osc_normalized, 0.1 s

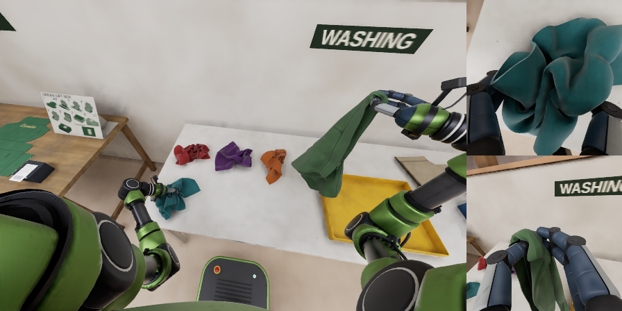R 553 -332 640, 94 28 -17, 29 -96 0, 0, tips 0 -15 143, 12 -3 144, -12 -4 145. L 429 432 38, 21 -1 -98, 40 -91 10, 94, tips 0 57 145, 12 -55 146, -12 -53 146. Base. Head 8 52. Camera 108 10 889, 61 9 -79, 14 -99 0

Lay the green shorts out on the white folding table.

[0.000, 0.000, 0.000, 0.000, 0.000, 0.000, 1.00, 0.000, 0.000, 0.000, 0.000, 0.000, 0.000, 0.000, 0.000, 0.000, 0.002, 0.000, 0.000, 0.000, 0.000, 0.000, -0.38, 0.000, -0.024, 0.002, 0.000, 0.022, 0.001, 0.000, 0.016, 0.002, 0.000, 0.000, 0.000, 0.000, 0.000]
